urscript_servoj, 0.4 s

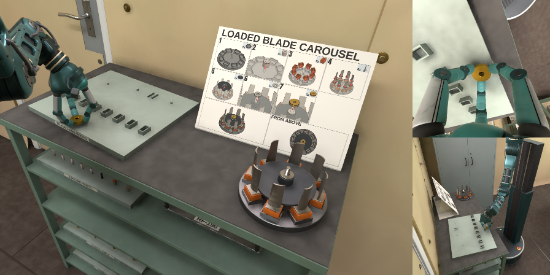R joints -35 18 76 -39 -103 -80, 431 162 38, 0 0 -100, -32 95 0, 31, tips 0 -24 153, 21 12 153, -20 12 152. Torso joints 827. Base. Camera -165 -396 523, 77 22 -59, 30 -95 4
servoj([-0.6057, 0.3093, 1.3261, -0.6829, -1.7992, -1.3977])
rq_move(202)
set_thumb([0.000, -0.024, 0.153])
set_index([0.021, 0.012, 0.153])
set_middle([-0.020, 0.012, 0.152])
set_torso([0.827])
set_base([0.000, 0.000, 0.0000])

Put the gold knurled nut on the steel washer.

servoj([-0.5682, 0.2680, 1.4806, -0.7047, -1.8615, -1.5015])
rq_move(227)
set_thumb([0.000, -0.010, 0.146])
set_index([0.003, 0.002, 0.143])
set_middle([-0.004, 0.002, 0.144])
set_base([0.000, 0.000, -0.0001])
